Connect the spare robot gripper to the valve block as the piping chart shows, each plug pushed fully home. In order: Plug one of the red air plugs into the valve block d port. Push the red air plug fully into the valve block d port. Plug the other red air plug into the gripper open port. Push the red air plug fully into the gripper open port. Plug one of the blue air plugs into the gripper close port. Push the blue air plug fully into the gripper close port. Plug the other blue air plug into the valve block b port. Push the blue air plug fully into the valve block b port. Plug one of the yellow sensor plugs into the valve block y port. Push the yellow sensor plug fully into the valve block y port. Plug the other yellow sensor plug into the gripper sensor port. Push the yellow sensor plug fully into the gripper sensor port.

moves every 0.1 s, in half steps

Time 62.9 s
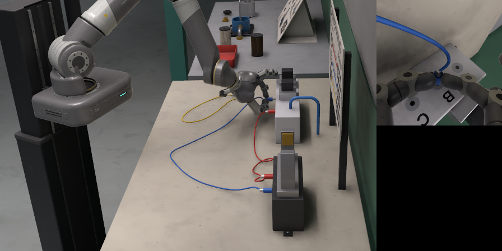C526 R552720748565561546511433573006t500483658i530594676m500512661r470594676e465590731

R498500499t500498500m500502500
R496500500t500496500m500504500
R487502502500496504500t500496500m500504500
R482504504501492507500t500499500i500510495m500504500r500510495
R486506504501492507500i500517491r500517491
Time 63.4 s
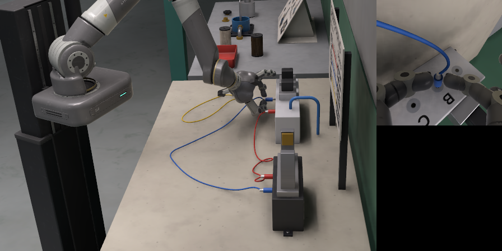C526 R550721748562562548511433574013t500480658i530596675m500516661r470596675e465589729

R494508508501494507500t500506500i500528481m500494499r500528481
R502506505t500506500m500494499
Rm500494499r500513490
R503500499t500504500i500505496m500494500
R505500498502500501500t500499499
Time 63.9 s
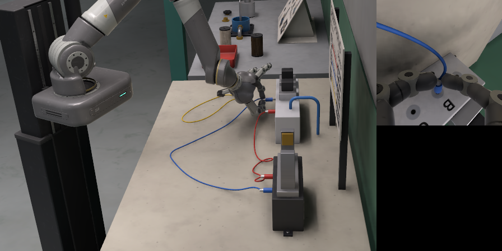C526 R549722749559564550511433574005t500485659i530624657m500513661r470625657e466589728

R510500498t500502498m500496497
R517500498500500500500t500509495i500495505m500486491r500495504
R522500496t500515492i500493506m500478485r500493506
R530496495t500518490i500493506m500474482r500493506e509504482
R533496493i500492506r500492506e511504474
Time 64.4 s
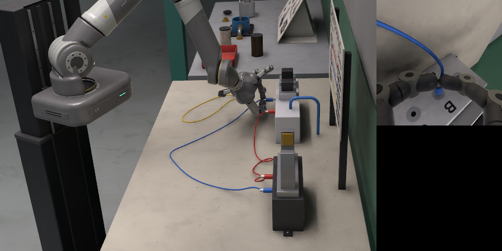C526 R550723750557565550511434574000t500486657i530619662m500510658r470619662e467590726

R539494491i500492506r500492506e513504475
R531496493i500492506r500492506e509504482
Ri500492505r500492505
R519494494i500492505r500492505
R514494496i500493504r500492504
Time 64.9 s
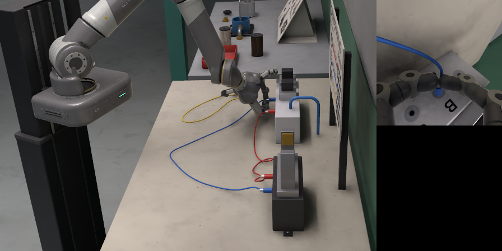C526 R553722749557565550511433574000t500487657i530608670m500509658r470608670e468590723

R512494495i500493504r500492504
hold
Ri500495502r500493503
hold
Ri500497501
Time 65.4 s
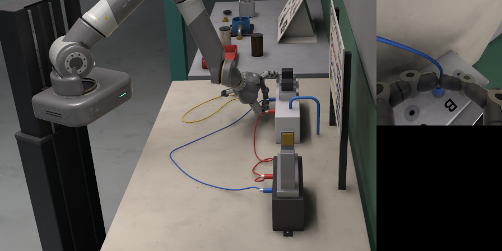C526 R553722749558565550511433574000t500487657i530598675m500509658r470596675e468590723

R505494496i500496501
R495494497i500497501m500476484
Rt500510493i500506497m500484490r500507497
R498498499t500499498i500520489m500499497r500517491
Rt500491501i500524486m500510501r500522487
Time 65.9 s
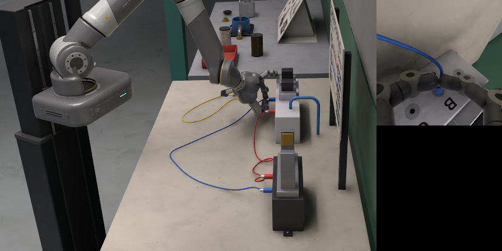C526 R553722749558564550511433573001t500486657i530603672m500510659r470602673e468589723

R496498498t500490502i500519487m500512502
R492496498t500491501i500512490m500511502r500515489
R488492496t500496500m500506501
R478480486i500505496m500501500
R466470478
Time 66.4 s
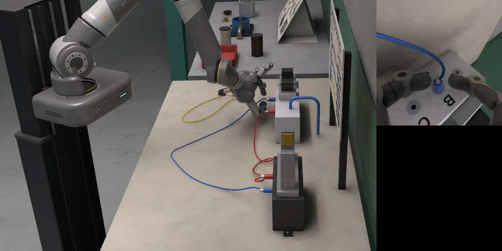C526 R550720748558564550511433573022t500477658i530620661m500523660r470624658e466587722

R457462479496496498500
R454462494493490496500i500504496
R462472530482476491500m500499500
R472484567472462485500e464482538
R478494597463452480500i500504496
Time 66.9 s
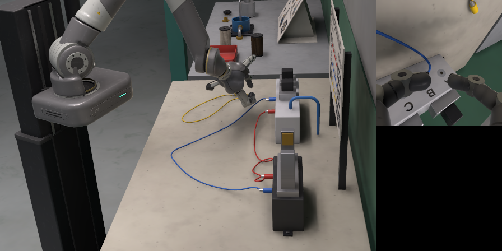C526 R540712749556566551497440580021t500476658i530622660m500521660r470625657e456578724

R483498615460444477500
R484506616461442475500
R485516610466446475500
R488526588474456480500
R490532558482470486500
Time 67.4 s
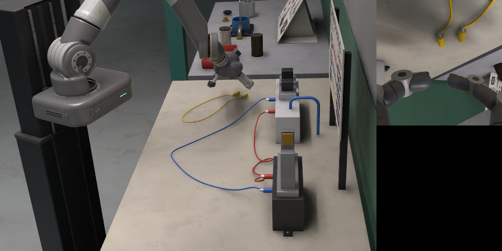C526 R534715781544572553441479578021t500477658i530622660m500521660r470625657e451581738

R495530527492484494500
R500524509
R499516502500500500500e505514516
R500508500
hold
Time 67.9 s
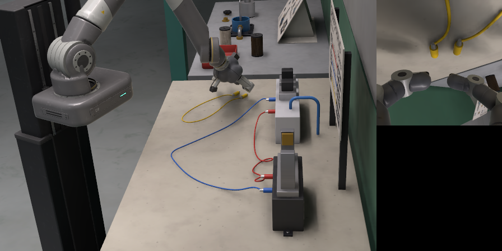C526 R533721785542573553435484574021t500477658i530622660m500521660r470625657e453585743

hold
hold
hold
R498510499500496500500
R498522499500492500500
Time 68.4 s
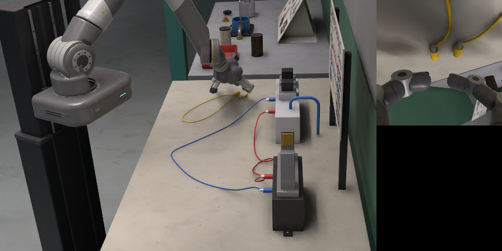C526 R533723785541573554434484573021t500477658i530622660m500521660r470625657e454586743

R501530498500492500500
R501532498500494500500
R498532499500496500500
R500526500
R500520500
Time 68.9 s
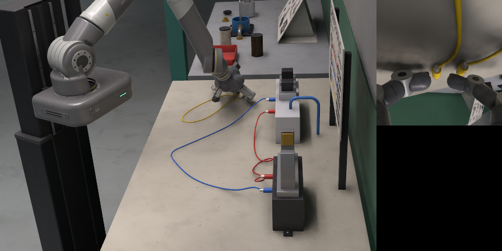C526 R533731785539573556431483570021t500477658i530622660m500521660r470625657e459593745

R501516498
hold
hold
Rt500503501i500503497m500496500
Rt500504501m500495500
Rt500504500m500495500
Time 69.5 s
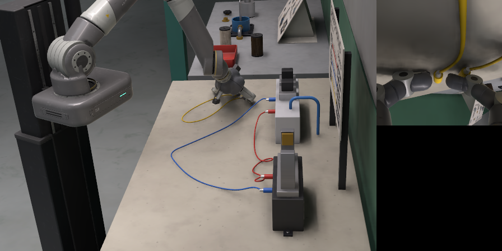C526 R533732784539573556431484570016t500479658i530621660m500518660r470625657e459594745

Rt500504500m500495500
Rt500504500m500495500
Rm500495500
Rt500504500m500495500
Rt500502498m500495497r500499501
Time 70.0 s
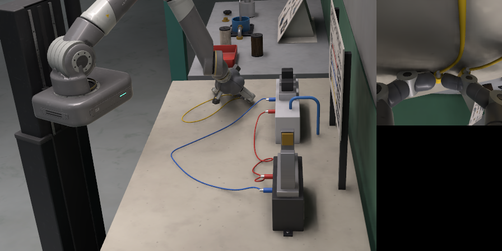C526 R533732784539573556431484570006t500483659i530621661m500513661r470625657e459594745

Ri500502498r500497503
R499494502t500504497i500501499m500493496r500496504
R500486500i500499500m500492496r500496504
R500480500t500506498i500498501r500495504
R501478498t500506497i500498501m500491495r500495504
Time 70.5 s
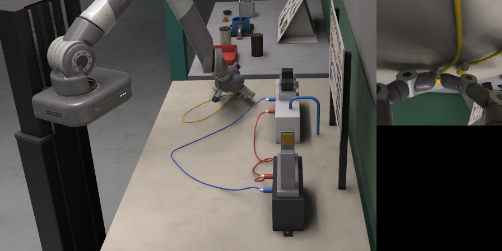C526 R533729785539573556431484570006t500483658i530615665m500512660r470619662e458592744

R500472500i500499500m500490495r500496503
R500464500t500507496i500501499m500489494r500498501
R498462499e482474491
R498464499t500508496i500502498m500488493r500500499e482476491
R500470500i500502499m500487493r500502499e486480488
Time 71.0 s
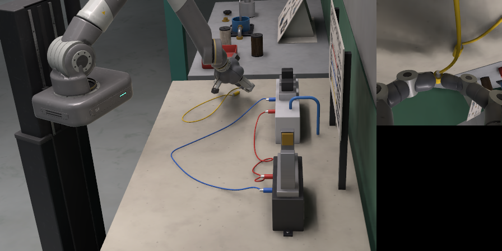C526 R533721784539573556431484570006t500483658i530609669m500512661r470609670e454585741

R500476500t500509495i500502499m500486492r500502499
R500486500
Ri500500499r500500499
hold
Ri500497502r500498501
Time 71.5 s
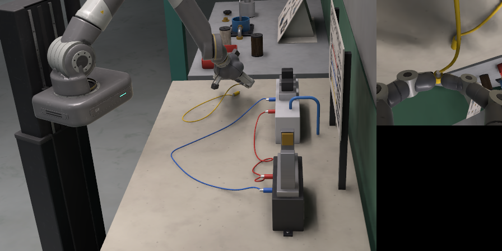C526 R533717785539573556431484570006t500483658i530608670m500512661r470608670e453583740

R501498498i500492504r500493504
R499498493502502501500r500492505
R499500481502506501500i500496502
R496500455505514503500i500495502r500496502
R494498429509520505500
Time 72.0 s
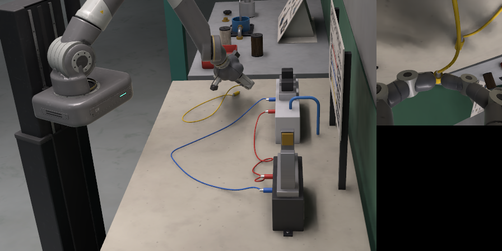C526 R533717782541573555433482573006t500483658i530601674m500512661r470600674e453582738

R495496407512526507500t500510494i500495502m500484490
R495496393514532507500t500509495i500496502m500485491r500498500e505488469
R493498388514532507500i500498501m500484491e508490468
R492498390515532506500t500511493m500482488r500498501
R495498389517532507500t500513492m500479486r500498501
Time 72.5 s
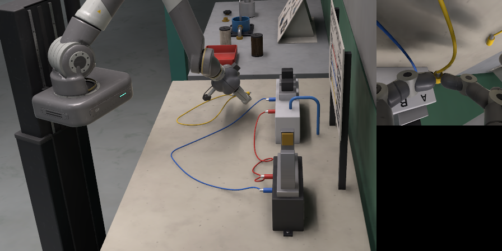C526 R532716751552569550460467586006t500483658i530595676m500512661r470597675e456579729

R495498389517532507500t500515491m500477484
R493498388518532505500t500516490m500475483
R493498388520530506500i500501499r500501500e524506449
R495500389520530504500t500517489i500502499m500474482r500501499
R499500391520530504500m500473481
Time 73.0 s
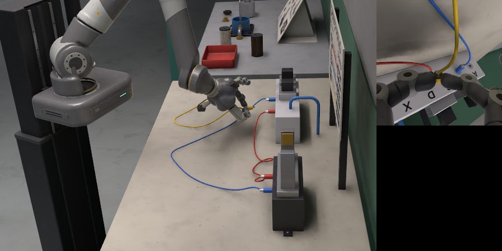C526 R532715723562564546486452586006t500483659i530595676m500512661r470596676e462580715

R506504395520528504500i500501500
R514508401521526502500t500518488m500472480
R525512427517520502500
R533514454511514501500i500498501r500499501e526528480
R534514482e522526498
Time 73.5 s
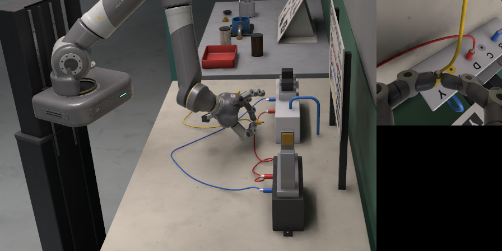C526 R536717698570558542507437577005t500483659i530596676m500512661r470596675e470586702

R530514498e515520506
R519508503t500517489m500474481r500499501
R508504502t500514492i500496501m500478486r500496501
Rt500510494i500495502m500483490r500495502
Rt500509494i500497501m500485491r500497501
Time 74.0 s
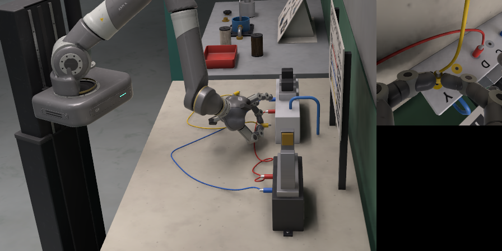C526 R542720697570558541508436576005t500483659i530592677m500512661r470592677e473589702

Ri500501500r500501500
Rr500502499
hold
R503498499502502501500i500502499r500502499
R507498499
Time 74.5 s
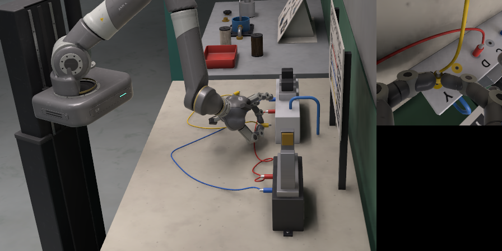C526 R542720697571558541509436576005t500483659i530593677m500512661r470593677e472589702

R510500498
R510500498
R510500498
R510500498
R510500498
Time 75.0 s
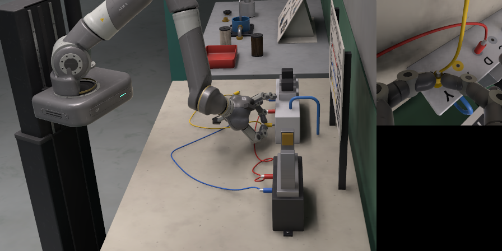C526 R545720697571558541509436576005t500483659i530594676m500512661r470594677e473590702

R510498498
R511498497t500510494m500484490
R511498497t500512493m500481488
R511498497t500513492m500479486
R513498498t500515491m500476484
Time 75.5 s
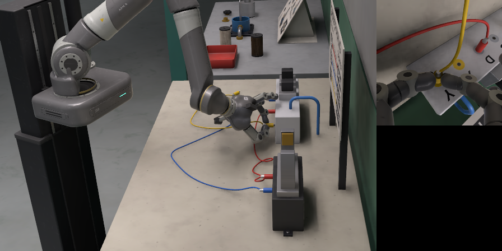C526 R546720697570558541510436576006t500483659i530594676m500512661r470594677e473590702

Rt500517490m500474482
R513500498t500518488m500472479
R514500498
R514498498
hold
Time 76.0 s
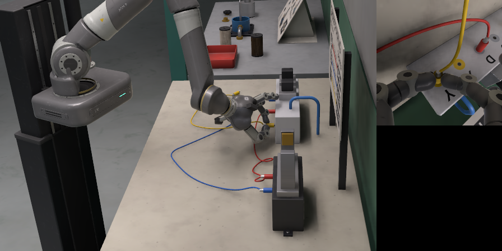C526 R547720697570558541510436576006t500483659i530594676m500512661r470594677e473590702

hold
R507498499t500510495m500484491
R503498499t500499500m500499500
R500498500t500498500m500501500
Rt500497500m500503500
R497500501t500496500m500505500
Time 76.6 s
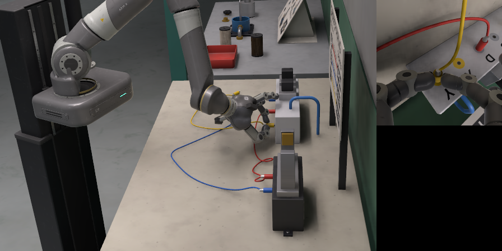C526 R547720697571558541509436576008t500482659i530594676m500513661r470594677e473590702

R499502502t500496500i500515492m500507500r500515492
R507506504t500498499i500517491m500505499r500520489
R513512505i500517490r500520488
R511512506i500516489r500517488
R503508504t500506500i500514489m500495500r500513490
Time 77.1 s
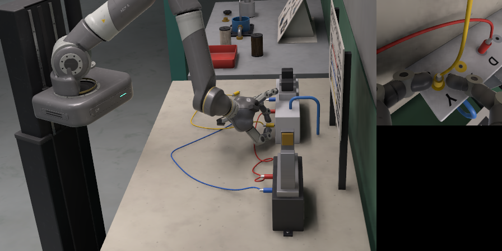C526 R548721698571558541509435576017t500479658i530612667m500519660r470614665e475592702

R499502502
R500500500m500495500
R503500499t500501499m500496498r500500499
R504500500t500507495i500495504m500485491r500497503
R510500498t500513491i500493506m500476484r500493506
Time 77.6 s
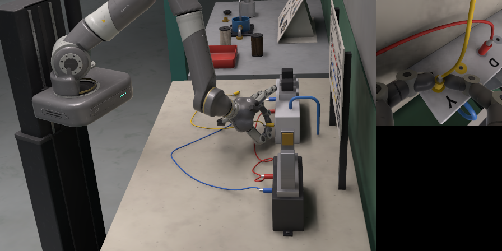C526 R549722698571558541509436576009t500483658i530623658m500515660r470624658e475592703

R515498497t500515490i500492506m500475483r500492506
R521498495t500515491i500492506r500490508
R523498494t500514493i500492506m500475486r500493505
R522498493i500492505r500497502
R520498492t500514493i500492505m500475486r500499501
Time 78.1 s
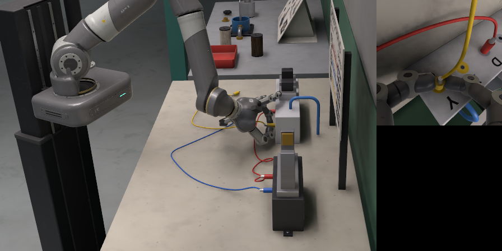C526 R550722698570558541509436576006t500484655i530610668m500514658r470607671e475593702

R521496495i500492505r500501499
R522494498i500492505e503502508
Ri500492504
R520496497i500493504r500497502
R514496496i500494503r500495503
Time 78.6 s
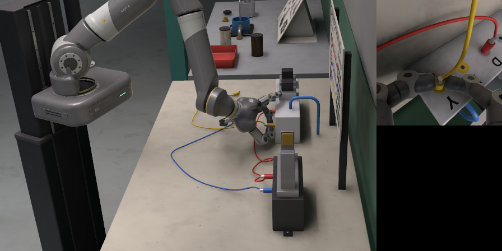C526 R550722698570558540509436576006t500484655i530598675m500514658r470607670e476593703

R508496497
hold
hold
R503496499m500475485r500498501
R496496500t500511494m500480489
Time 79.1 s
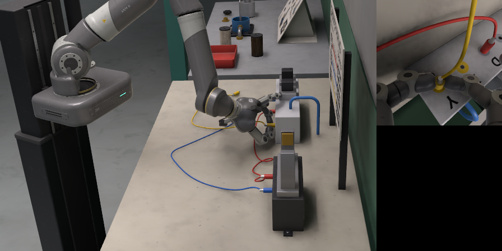C526 R550722698571558540509436576007t500484656i530595676m500514658r470603673e475593703

Rt500504498m500493497r500499500
Rt500500499m500500499r500501499
Rt500498499m500501499r500502499
Rt500497499m500502499
R494496499t500497499m500503499
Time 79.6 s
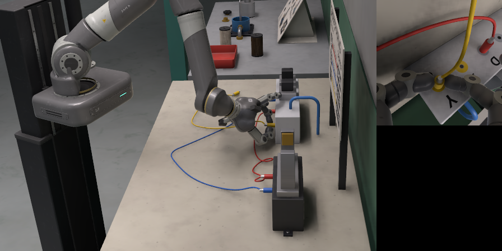C526 R550722698571558541509436576012t500481656i530595676m500516659r470603673e475592703

R487492495
R473484488
R459474483t500498501i500513493m500501501r500509494
R450464483496496498500i500517491m500502502r500514491
R449460489491492495500t500498502i500520487r500514490
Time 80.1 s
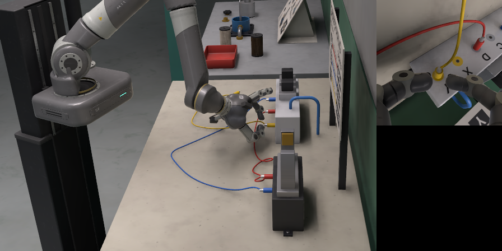C526 R541716694571558540508436577018t500478656i530605671m500519659r470611668e470586700

R458464507480482492500i500515489r500512491
R466468530467470485500i500512490r500508493
R478470547455462479500i500508493r500506495e463468541
R483470554449458476500i500505496e460470551
R485472560448456475500
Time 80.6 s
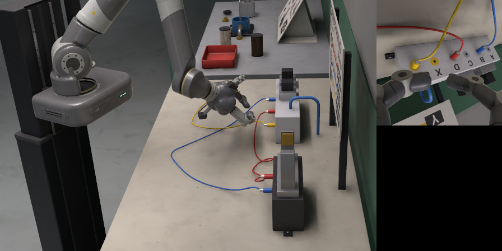C526 R532707703569560541475467591020t500477658i530623658m500520660r470624657e460576707

R487474559448454475500
R487476559448454475500
R487476559449454476500
R487478559450454474500
R488480557450454474500
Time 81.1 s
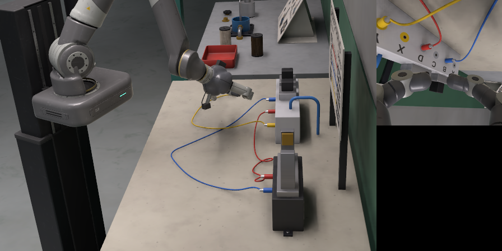C526 R529701717567563540438516577020t500477658i530624657m500520660r470625657e447569717

R490484558449454476500
R490486558449452476500e462490539
R490488558450452474500
R492492559450452474500
R493494557452452475500
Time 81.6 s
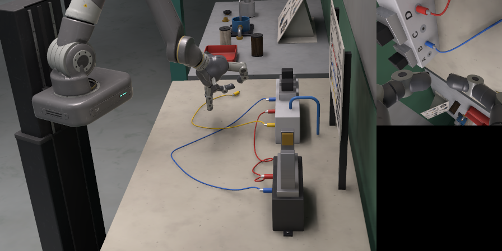C526 R525697735564565540425563518020t500477658i530624657m500520660r470625657e437566727

R493496557452452475500
R495498556452450475500
R495502556452450475500
R495506556452452475500
R497508557452450475500
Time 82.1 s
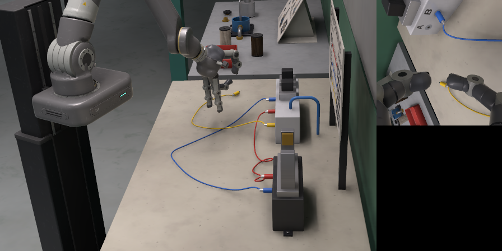C526 R523697750562568539450573454020t500477658i530624657m500520660r470625657e429567737

R497510557454450476500e485514537
R498514555454450476500e492510523
R500514556455448474500e495512522
R500518556455448474500e496516529
R501520555454448476500e498518530
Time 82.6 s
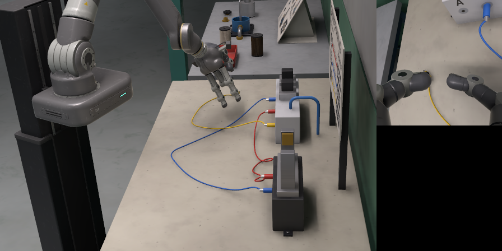C526 R523701764560570539495552415020t500477658i530624657m500520660r470625657e426571746

R501520555456448477500e496522534
R501522555457448475500e498524535
R500526556457446475500e500526534
R502536553458448478500e500536543
R503542549459452479500e500542547
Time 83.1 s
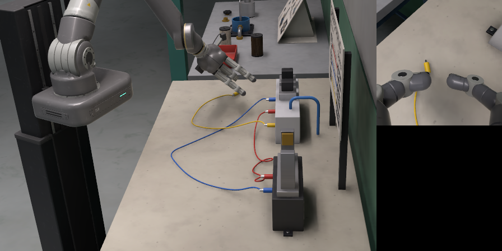C526 R523709781557573539553504415020t500477658i530624657m500520660r470625657e426578756

R502544539469462481500e505542541
R499544527481474488500
R500538513490486493500
R500528504
R498516499500500500500
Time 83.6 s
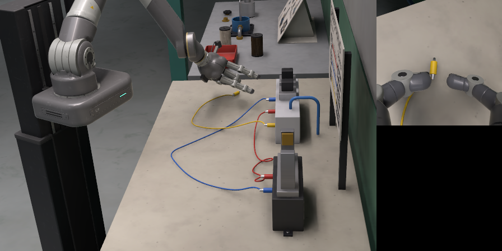C526 R523720788556573538569483430020t500477658i530624657m500520660r470625657e426589766

R499508497
hold
hold
hold
hold
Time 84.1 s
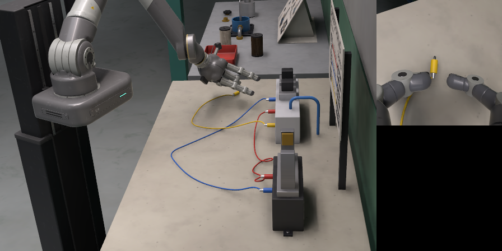C526 R523721788556573538569483430020t500477658i530624657m500520660r470625657e427590767

R509510509
R517522516500502500500
R518530516
R513534514500502500500
R506530505
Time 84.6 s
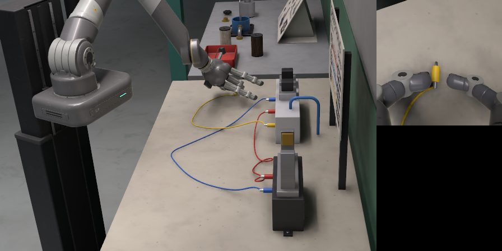C526 R526727791556574537569484429020t500477658i530624657m500520660r470625657e429596771

R502524501
R500520500
R500516500
hold
R500502500
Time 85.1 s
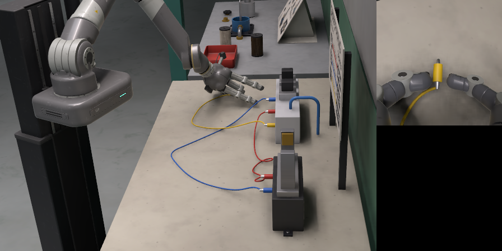C526 R527732791557573537568484429020t500477658i530624657m500520660r470625657e430601773

Rt500504500m500496500
Rt500505500m500495500
Rm500495500
Rt500504500m500495500
Rm500495500
